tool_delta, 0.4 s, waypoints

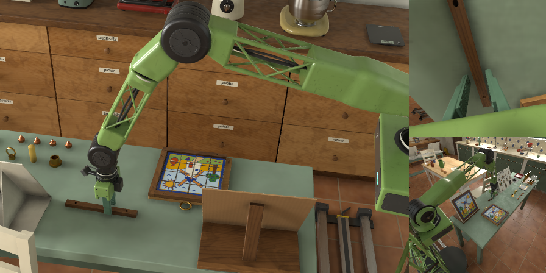R -244 1248 1289, 1 100 0, 17 0 98, 32. Base. Camera 1262, 3 59 81, 100 -5 0

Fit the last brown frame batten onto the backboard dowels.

R500500504501501500477 B500500500
